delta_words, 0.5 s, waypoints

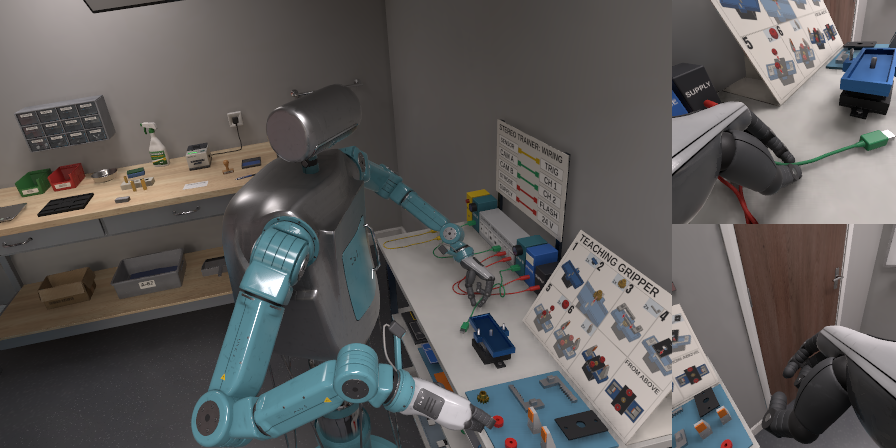R 142 671 583, 54 70 47, 66 0 -75, 12, tips 17 28 106, 18 66 108, 6 43 74. L 306 919 1186, -24 85 -47, -89 0 46, 0, tips 16 -38 124, 16 -56 124, 7 -44 65. Base. Camera 933, -6 45 89, 99 13 0

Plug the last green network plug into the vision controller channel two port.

R open 1t500499500i500500500m500500499 L left 1 up 8 open 13t498514501i499489501m500501509 B500500500
